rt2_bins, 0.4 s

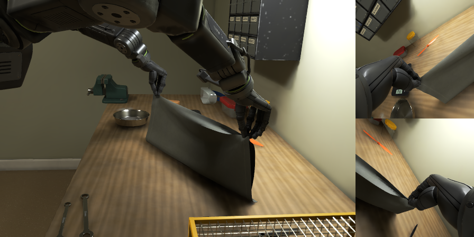R 431 -522 176, 2 -1 -100, 95 -31 2, 0, tips 13 30 105, 17 40 105, 3 38 105, -10 39 103, -23 40 92. L 559 -111 181, 2 0 -100, -95 32 -2, 0, tips 11 -32 104, 17 -38 104, 3 -41 106, -10 -39 103, -23 -40 92. Camera -202 -826 426, 74 60 -31, 64 -77 3

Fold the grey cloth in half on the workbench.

0 106 136 111 128 128 128 255 128 128 128 128 128 128 128 128 128 128 128 128 128 128 128 107 135 110 128 128 128 255 128 128 128 128 128 128 128 128 128 128 128 128 128 128 128
